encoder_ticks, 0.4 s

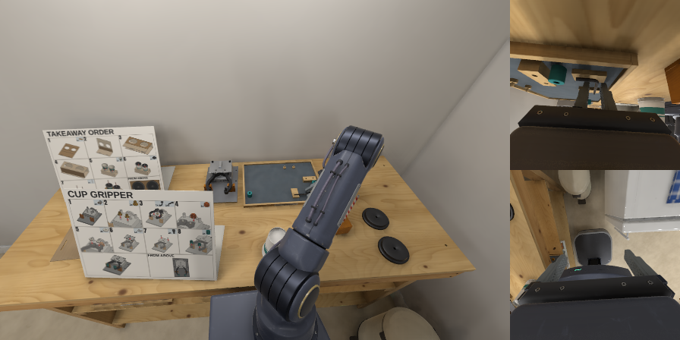R joints -39 18 -3 97 -16 78 41, 374 -49 254, 0 0 -100, 0 -100 0, 110. L joints 35 45 -16 74 -34 84 -32, 269 577 27, -70 3 -71, -4 -100 0, 20. Torso joints 529. Base. Head 84 45. Camera -19 83 685, 7 70 -71, 99 -11 0
1607,2253,2014,3150,1871,2932,2513,110,2447,2560,1864,2891,1664,2999,1687,20,529,0,0,2048,3003,2559

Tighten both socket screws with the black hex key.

1607,2253,2014,3149,1871,2932,2513,110,2445,2557,1864,2899,1664,2996,1690,20,529,0,0,2048,3002,2559
